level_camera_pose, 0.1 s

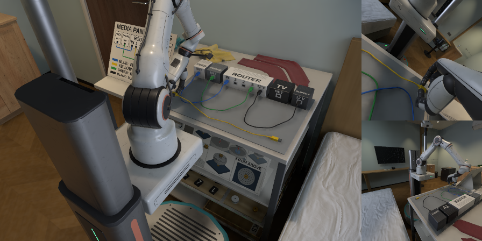R -86 754 1080, -13 99 5, -65 -5 -76, 1, tips 24 50 155, 26 82 157, 9 62 96, -14 59 85, -30 57 77. Base. Camera 797, -5 65 76, 100 8 0
R478689520487599505435495424001t500500500i500500500m500500500r500500500l500500500 B500500500

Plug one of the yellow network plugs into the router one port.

R483685524488599506428495430000t501504498i501496498m500501497r500501497l500501498
